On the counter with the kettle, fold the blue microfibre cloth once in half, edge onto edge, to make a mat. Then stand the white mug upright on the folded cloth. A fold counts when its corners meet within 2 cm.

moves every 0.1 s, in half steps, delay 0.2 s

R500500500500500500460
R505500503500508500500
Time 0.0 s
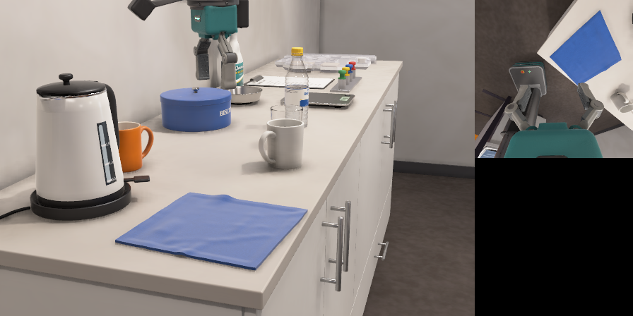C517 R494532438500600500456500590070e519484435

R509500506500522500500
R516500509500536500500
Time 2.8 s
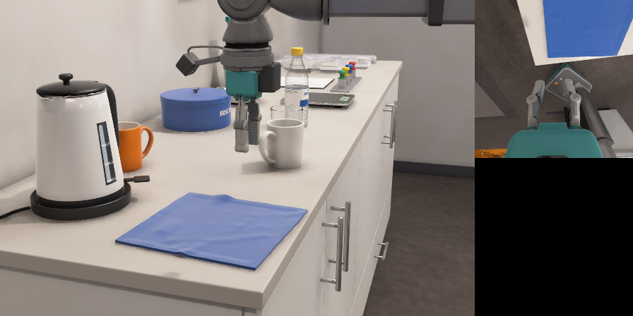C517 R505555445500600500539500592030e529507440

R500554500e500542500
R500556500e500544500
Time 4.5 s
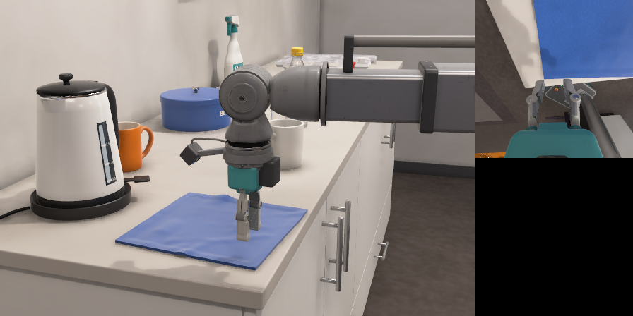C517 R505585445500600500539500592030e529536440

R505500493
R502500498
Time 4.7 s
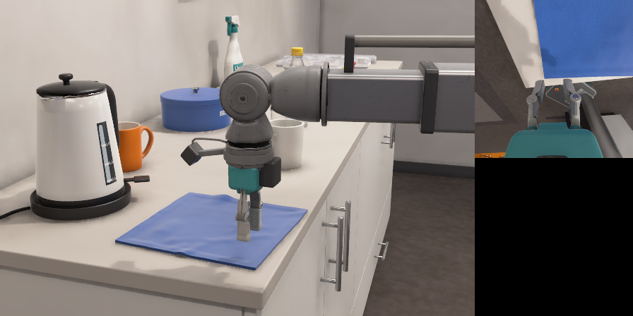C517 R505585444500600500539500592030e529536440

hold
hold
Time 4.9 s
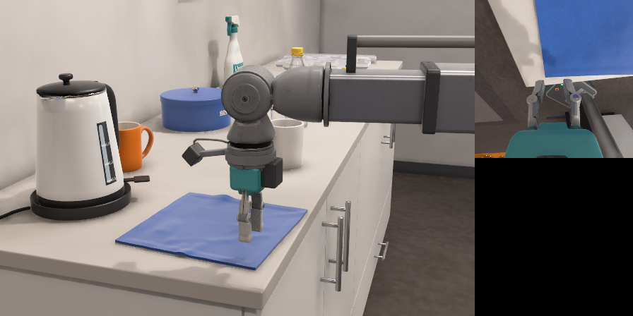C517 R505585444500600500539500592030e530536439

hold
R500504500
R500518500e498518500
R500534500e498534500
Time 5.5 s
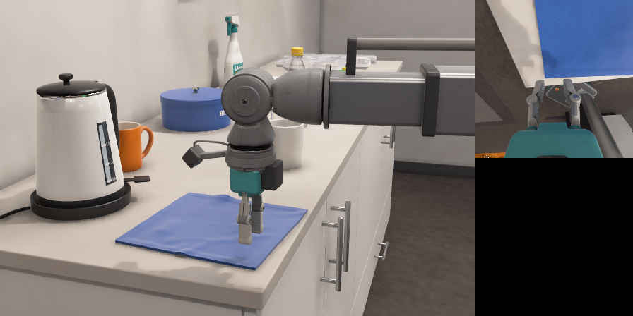C517 R505588444500600500539500592030e530540439

R500534500e498534500
R500518500e498518500
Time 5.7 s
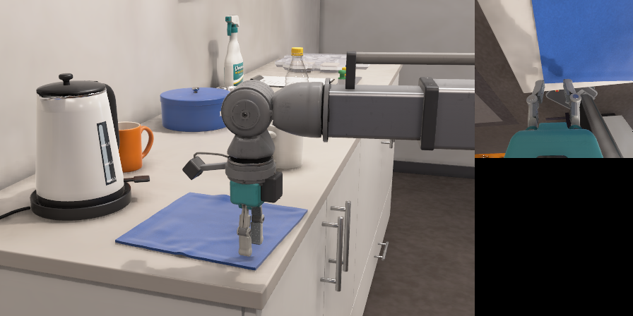C517 R505593444500600500539500592030e530545439

R500504500
hold
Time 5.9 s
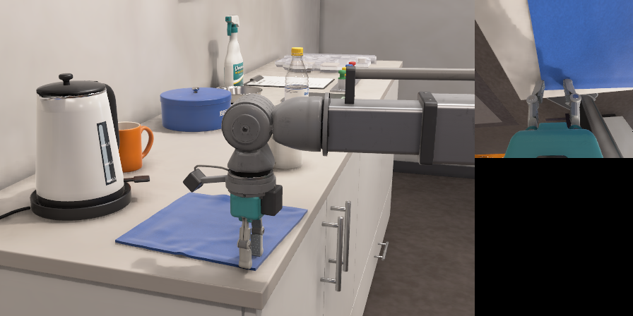C517 R506596444499600500539500592031e529548439

hold
R498502498498502498496
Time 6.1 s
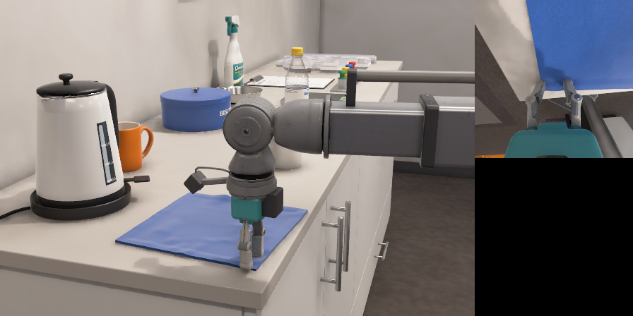C517 R506596444500600501539500592032e529547439

hold
R498500498
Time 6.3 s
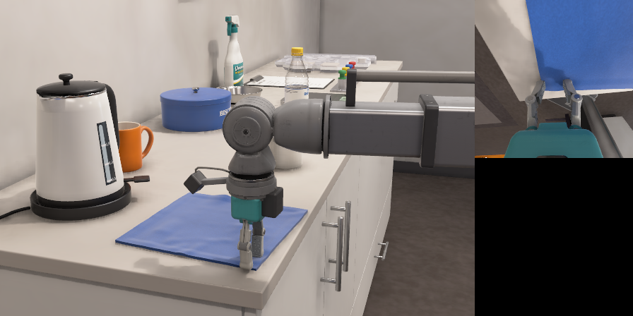C517 R506596444500600501539499592032e529547439

hold
hold
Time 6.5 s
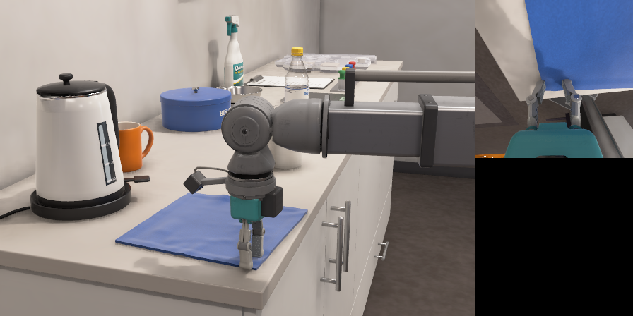C517 R506596444500600500540499592030e529547439

R500500500498500500490
R500500500498500500490
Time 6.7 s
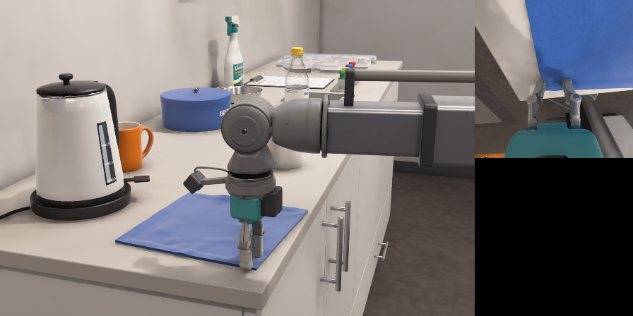C517 R506596444501600500540499592029e529547439

R500502500498500500490
R498502498498500500490
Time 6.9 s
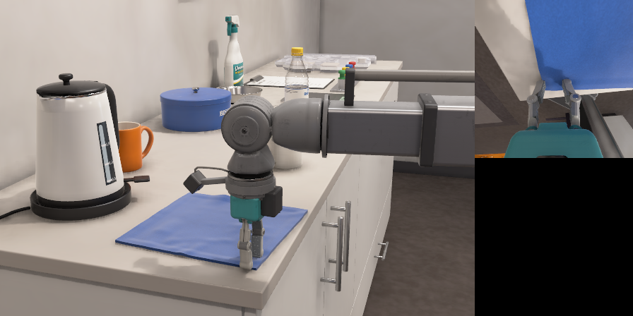C517 R506596444500600500540499592025e529547440

R498502498498500500490
R498502498500500500492
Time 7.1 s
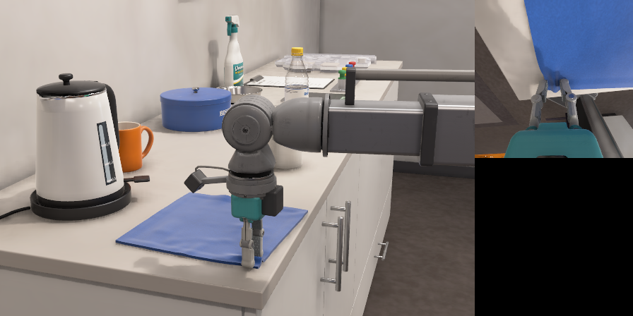C517 R506596444500600500540500592019e529547440

R498502498500500500495
R498502498496500501500
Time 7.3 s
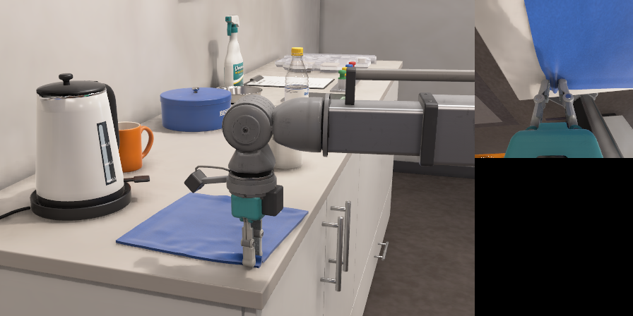C517 R506596444500600500540500592009e529547440

R498502500485500507500
R498498502472500512500
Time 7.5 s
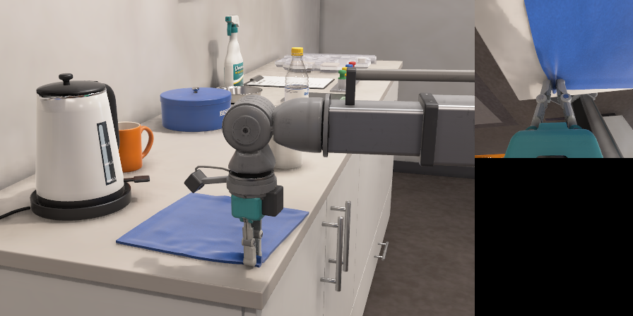C517 R506596444500600500540499592005e530547440

R502494508466500515500
R505490513465500516500
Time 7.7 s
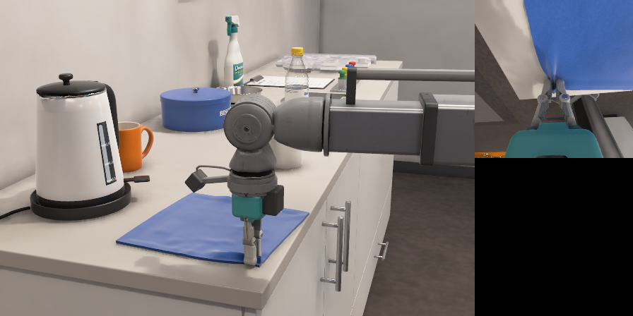C517 R506595444497600494540507592004e532547444

R509484521465500516500
R512478528466500515500
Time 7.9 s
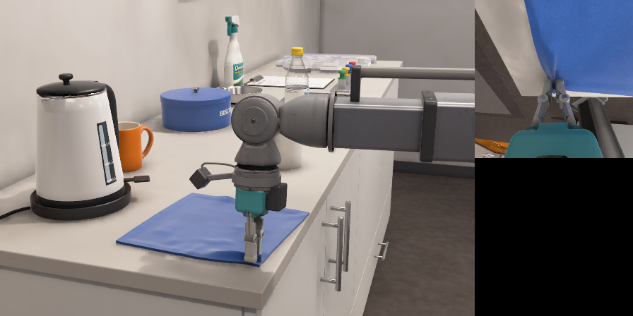C517 R506595445492598481539521590004e535547450

R515474534466500515500
R519470539466500515500
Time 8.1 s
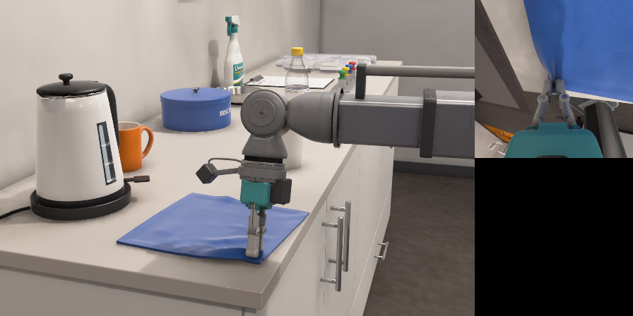C517 R507593448486594468537535586004e538547458

R523466548466500515500
R529464561468500513500
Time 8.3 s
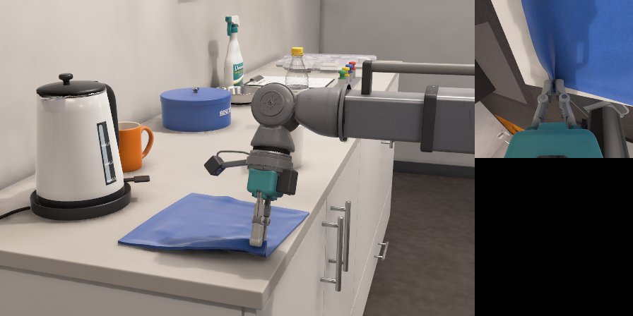C517 R509590452481588456535548581004e542547466

R535470576473500510500
R541480585483500508500
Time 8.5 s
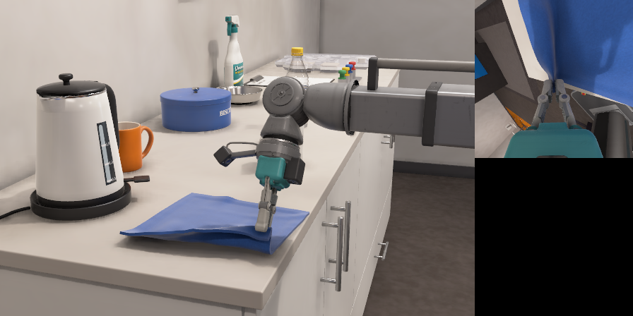C517 R512587458476581446532559574004e547547476

R544500589500500500500
R543516587515500493500
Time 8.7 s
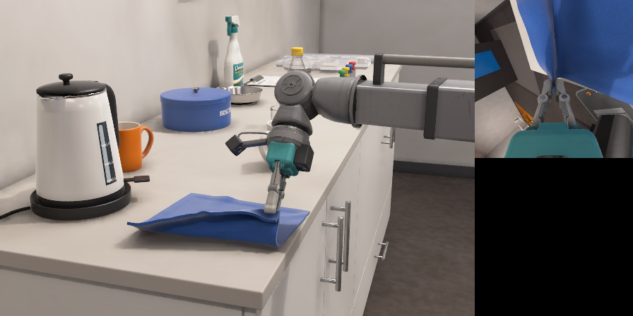C517 R516584467473575439530567568004e552547487

R534528574524500489500
R527532560530500485500
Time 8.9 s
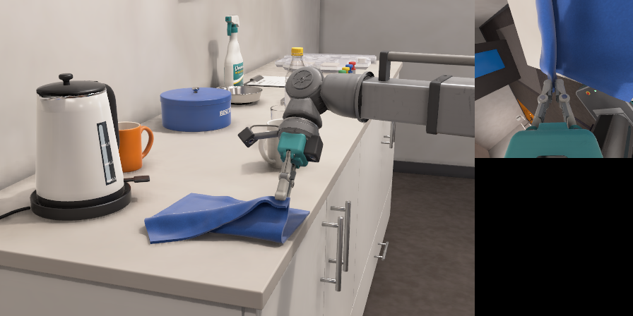C517 R521584477474576440530565569004e555547494

R519528541528500488500
R511518524521500491500
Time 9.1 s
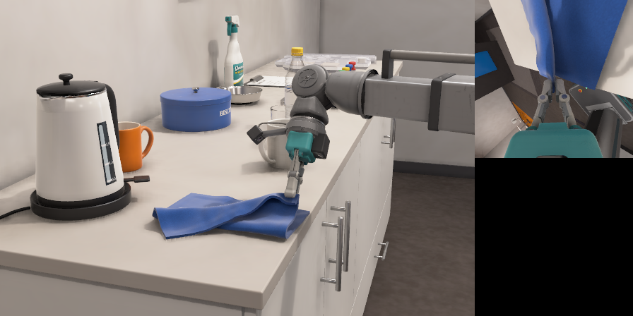C517 R524587484477582448533557575004e556547496

R504510509511500496500
R500504502505500497500
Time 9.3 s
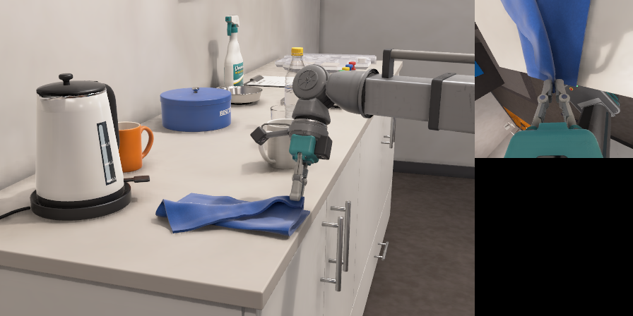C517 R526590488480587456535549580004e556547496

hold
hold
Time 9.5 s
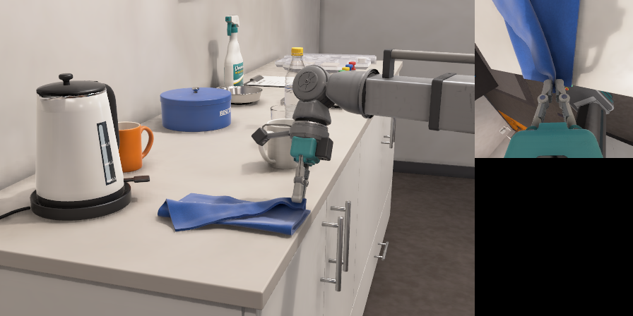C517 R527591489481589458535546582004e556547495

hold
R500500492
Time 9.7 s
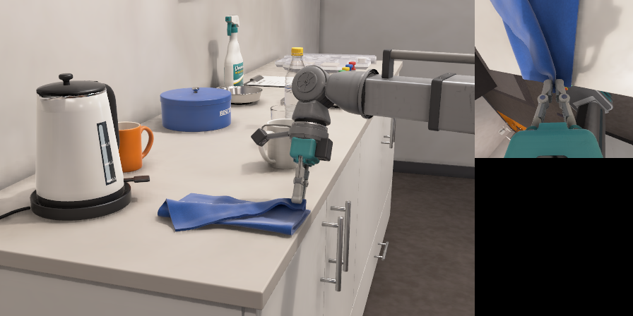C517 R527591489482589459536545582004e556547495

R499500484
hold
R499500496
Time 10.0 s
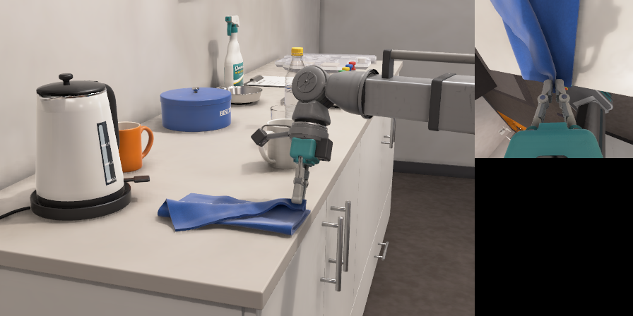C517 R527591488482589459536545582004e556547494

hold
hold
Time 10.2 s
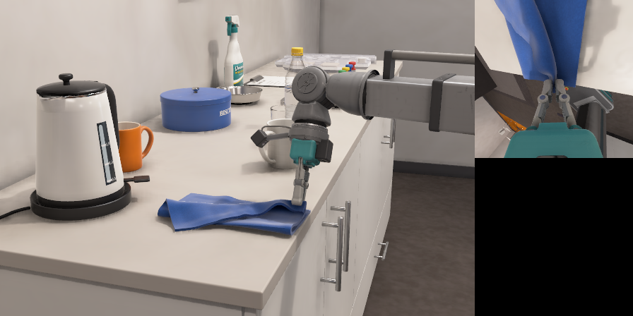C517 R526591487482589459536545582004e556547493

hold
R500500500500500500526
hold
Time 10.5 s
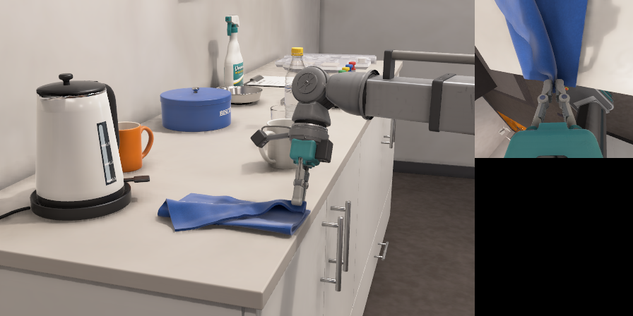C517 R526591487482589459536545582004e556547493

hold
hold
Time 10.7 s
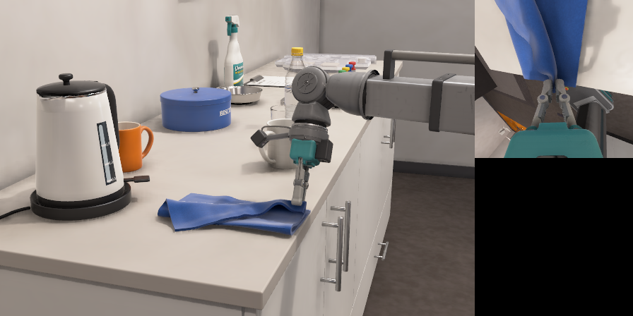C517 R526591487482589459536545582008e556547493

hold
hold
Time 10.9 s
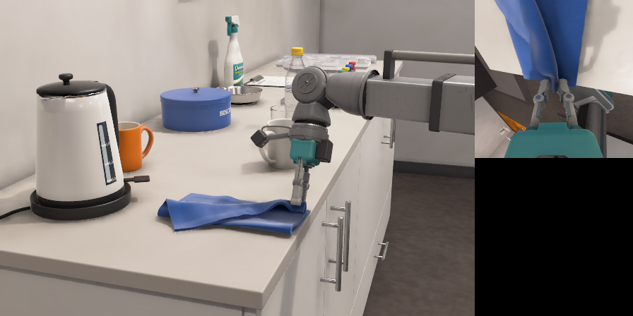C517 R526591487482589459536545582022e556547493

R500498500498500500500
R500486502485500507500
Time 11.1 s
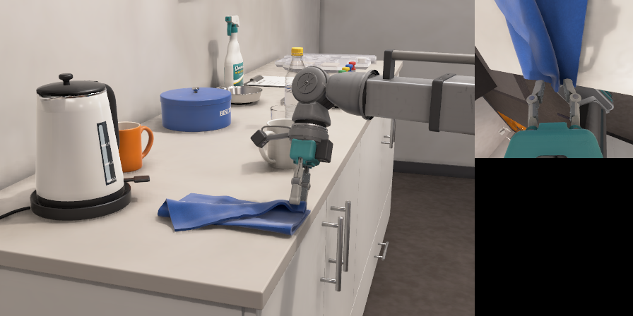C517 R526591487482589459536545582030e556547493

R500472502472500512500
R495466503468500513500
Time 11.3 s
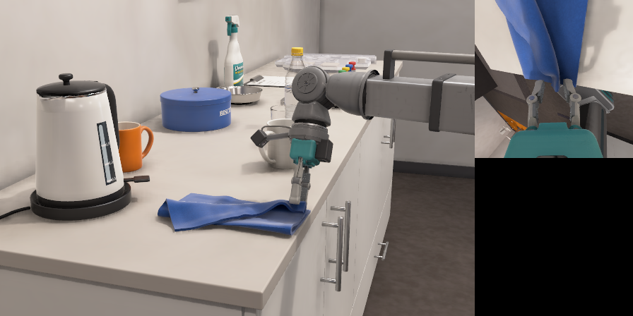C517 R526590487480587455535550580030e556547495

R482464500468496513500
R448472495477488509500
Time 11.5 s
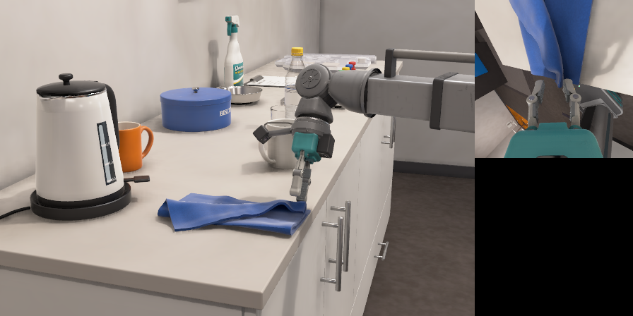C517 R526586487476580444532561573030e557547500

R414486490489482504500
R397496485496478501500
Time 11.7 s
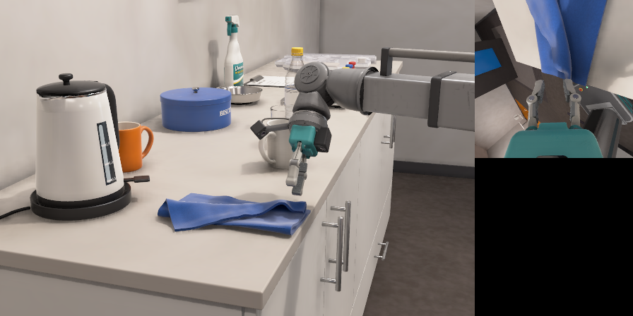C517 R521583487476573436527568568030e553547503

R397498485500478500500
R399500487500478502500
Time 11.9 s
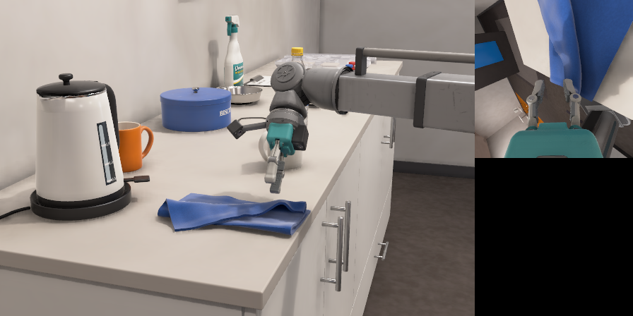C517 R510582485481572433521569569030e540547504

R399500487502480502500
R399506485506480499500
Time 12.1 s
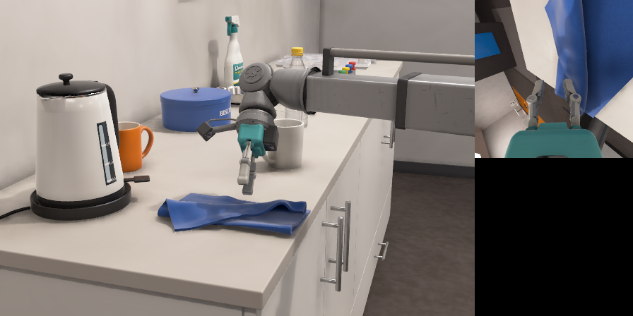C517 R498582483486572432514569571030e526547504

R403512484510480498500
R430516488514484499500
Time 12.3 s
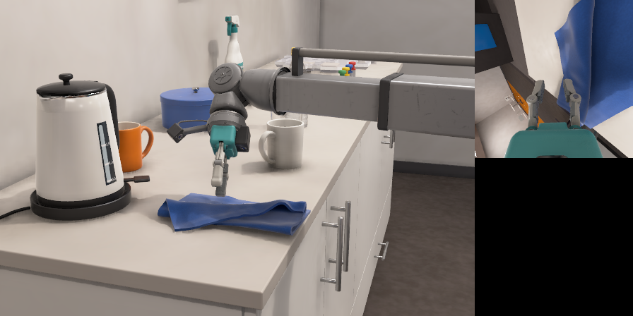C517 R487583482492574433509568573030e513547503

R464516493514492499500
R489508498510498500500
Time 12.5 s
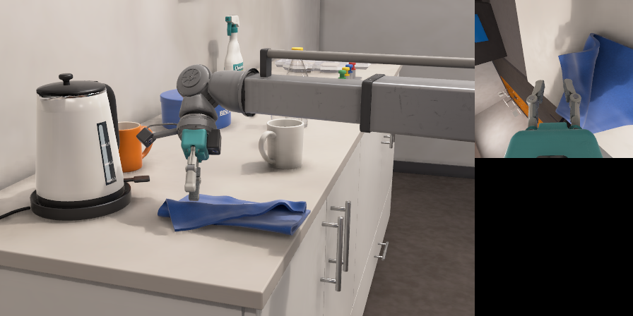C517 R478585480497577436504564577030e502547501

hold
R500500500
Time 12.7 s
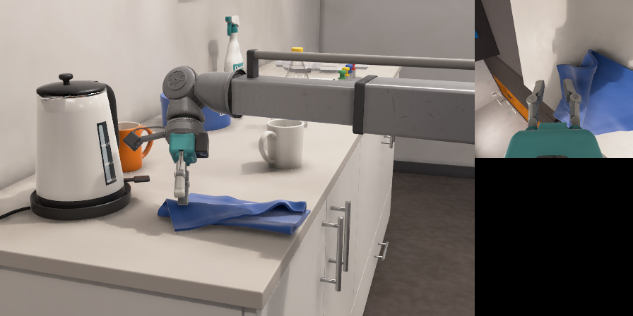C517 R477586480498579439504561579030e500547499

hold
hold
R501514496514500499500
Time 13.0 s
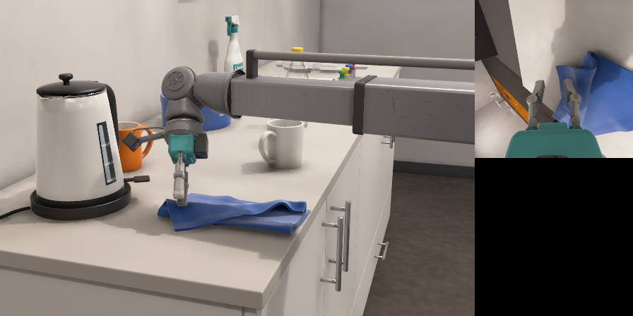C517 R477586480498580440504560580030e500547499

R500526492528500498500
R499528488535502499500
